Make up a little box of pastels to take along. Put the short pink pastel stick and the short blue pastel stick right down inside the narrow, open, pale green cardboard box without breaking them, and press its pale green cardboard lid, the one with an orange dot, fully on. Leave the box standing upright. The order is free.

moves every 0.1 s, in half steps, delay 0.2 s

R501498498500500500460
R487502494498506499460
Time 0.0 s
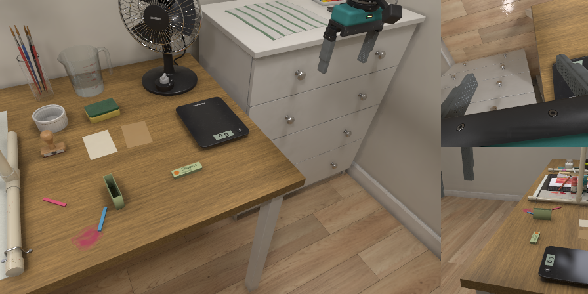C543 R572582406500600500411500455110

R465510487497516497460
R431522474494530498460
R398534463491544498466
R373542456488554498500
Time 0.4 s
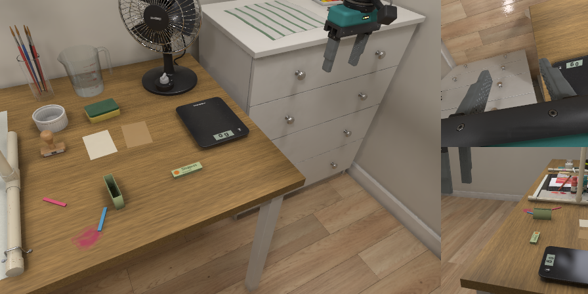C543 R568583404501600499408500461045

R357548450487562497500
R348552448486566499500
R345554446484568500500
R344554445483570502500
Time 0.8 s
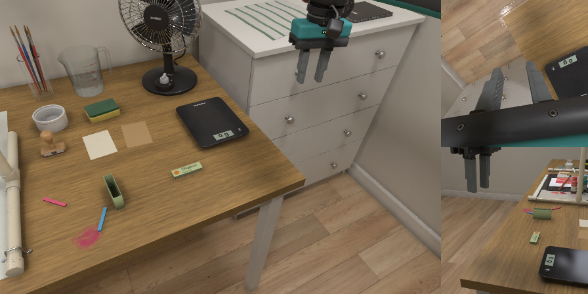C543 R550589398501600493401500486032

R344554445483570505500
R344554445483570505500
R344554445484570507500
R344552445485570509500
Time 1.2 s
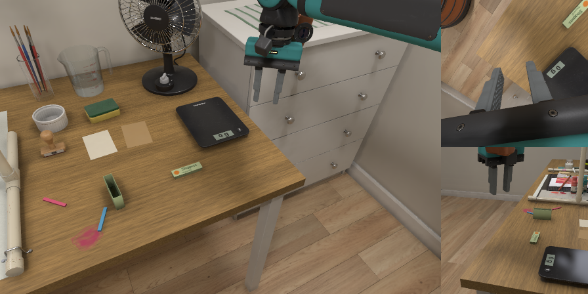C543 R522599389496599485404500528032

R343552446487570510500
R343552446488568511500
R343554446487568513500
R343552446489568514500
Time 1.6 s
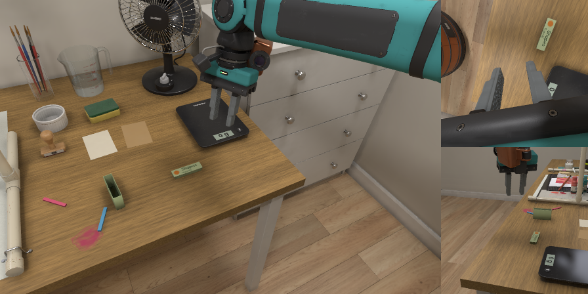C543 R498608381486597481421500561032

R344552447490570515500
R344552447492570516500
R344552447492570516500
R344552447493570518500
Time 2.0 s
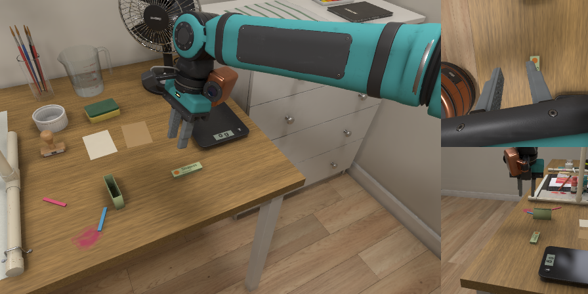C543 R473617372473595484448500586032

R344552447496570517500
R345552446498568519500
R347550447500568518500
R354548451500564518500
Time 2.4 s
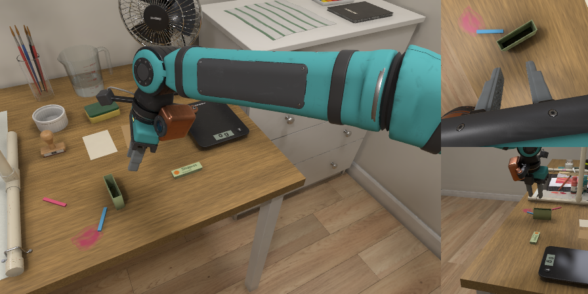C543 R449625364461592493483500599032

R366542455502560517500
R388536463501550514500
R412526469503540513500
R440516479501526508500
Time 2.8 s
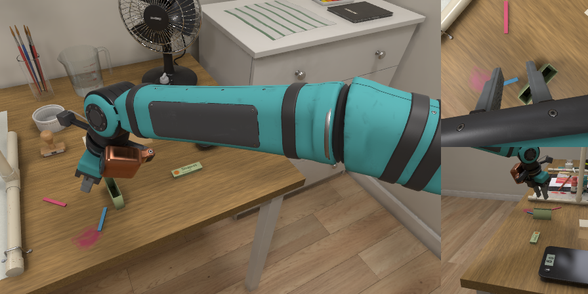C543 R427633357454588508516500599032

R466506488
R487500494500506503500
hold
hold
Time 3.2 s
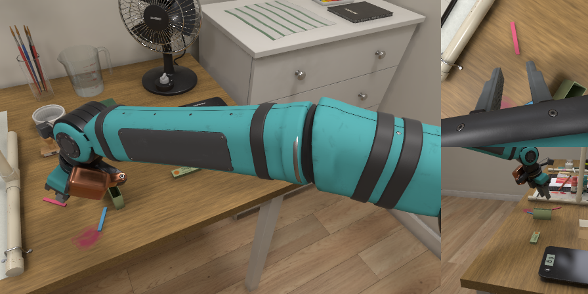C543 R419636354452587514528500596032

hold
R493512505502500501488
R484528510
R473546517
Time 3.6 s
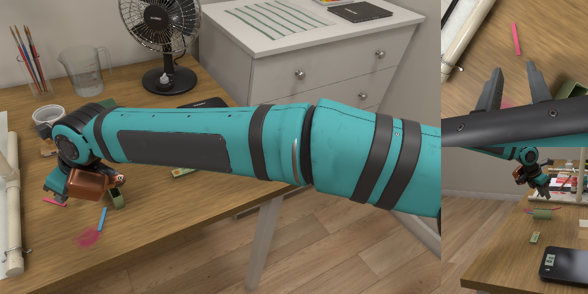C543 R419636354452587514528500596032

R466556519
R465558518
R466558516500502500500
R473546511
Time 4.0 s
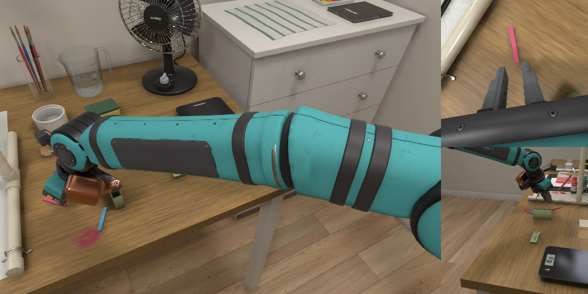C543 R414644356452587514528500596020

R481536508
R489520504
hold
hold
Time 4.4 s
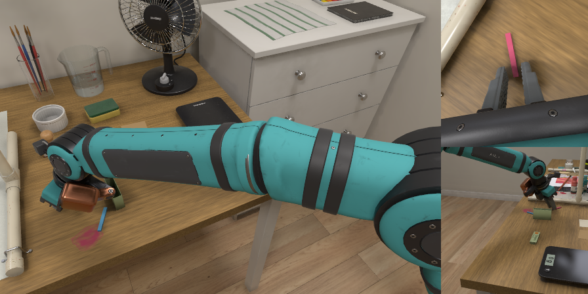C543 R410651358452587515529500596020

hold
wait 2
R503498500500500500487
hold
hold
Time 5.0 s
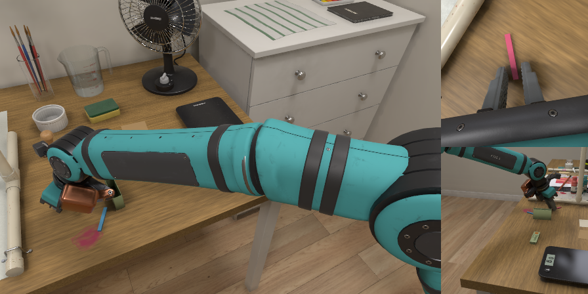C543 R409652358452587515529500596020

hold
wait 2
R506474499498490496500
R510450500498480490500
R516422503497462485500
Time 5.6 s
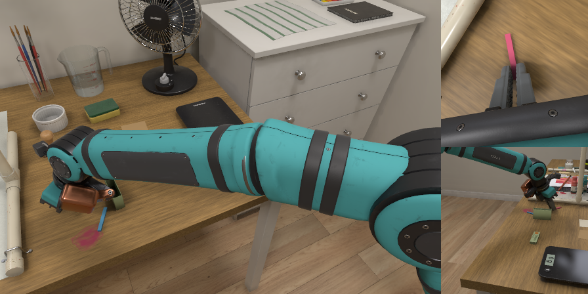C543 R410652358453587514528500596007

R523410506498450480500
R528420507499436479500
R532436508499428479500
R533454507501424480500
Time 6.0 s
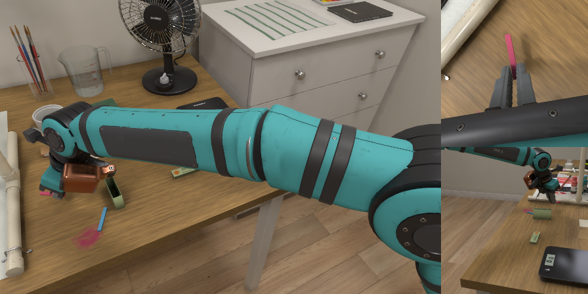C543 R412640359459591503505499600008

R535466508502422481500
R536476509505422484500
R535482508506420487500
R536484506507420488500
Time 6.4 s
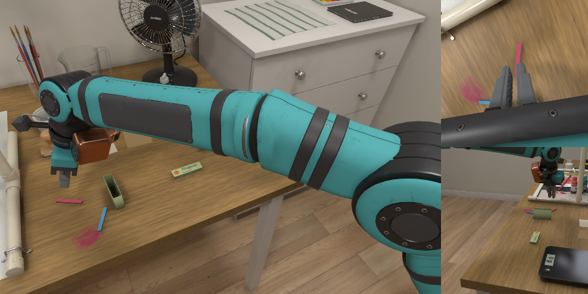C543 R417634360469595491469499595008

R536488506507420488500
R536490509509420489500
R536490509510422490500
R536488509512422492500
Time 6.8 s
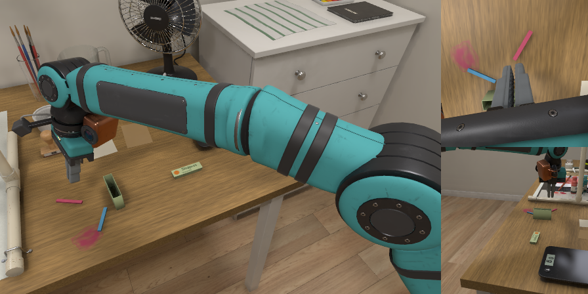C543 R422633362483597483428499570004

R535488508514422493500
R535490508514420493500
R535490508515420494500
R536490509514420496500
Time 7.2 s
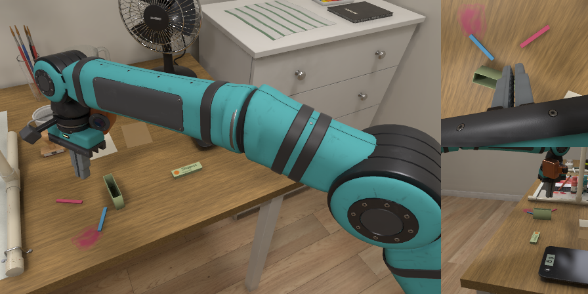C543 R428631363494599485406499534004

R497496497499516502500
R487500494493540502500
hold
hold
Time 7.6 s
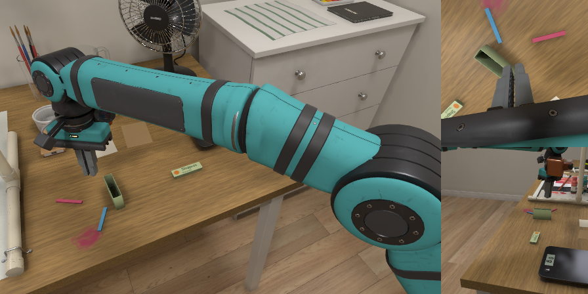C543 R430631364498599488401499513004

hold
R501496498496512502516
R500500497493524502500
R498504496489542504500
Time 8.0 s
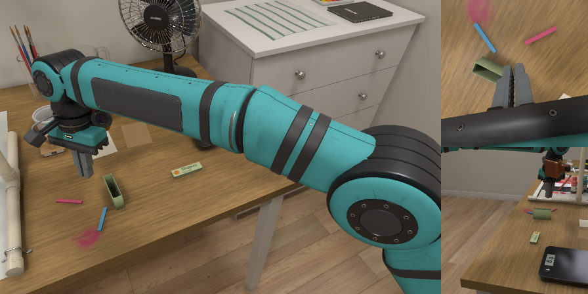C543 R428631363495599486404499529005

R498508493486556507500
R498508493484566510500
R496508492484572513500
R496508492483576515500
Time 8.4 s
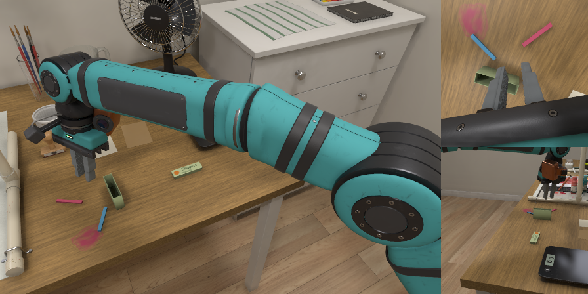C543 R428633363488597481416500554020

R496510492485578516500
R496510492486578517500
R498510493489578520500
R496510492492578519500
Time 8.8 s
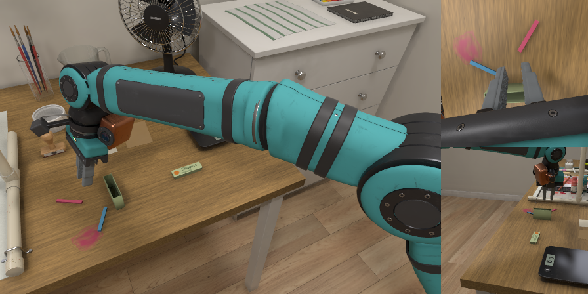C543 R427635362474595481440500580020

R498510493494576521500
R499508492495570519500
R499508492496562517500
R498504493499550514500
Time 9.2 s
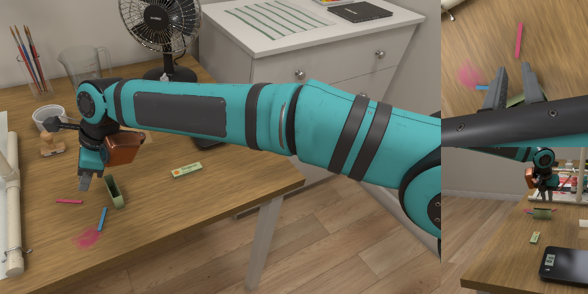C543 R426637361459591491478500598020

R499504494501540511500
hold
R501498498502514504500
hold
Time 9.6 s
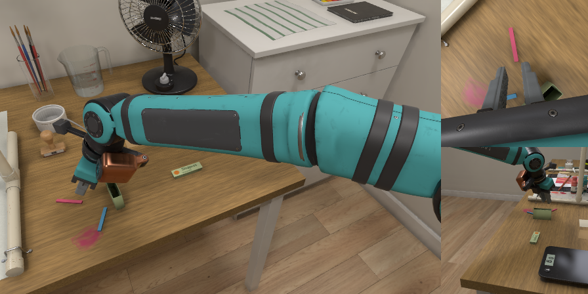C543 R425638360451587502506501600020

hold
hold
hold
hold
R503496500
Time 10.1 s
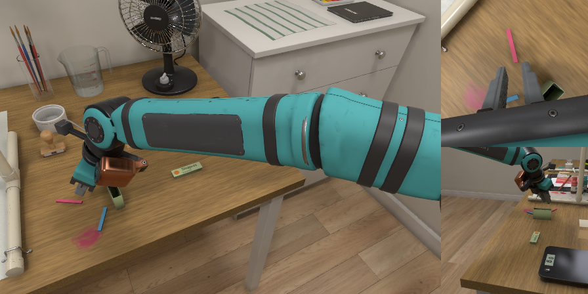C543 R425638360450586505510500600020

R506494499
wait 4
R493514499500498500500
R483534499500494500500
R472556500
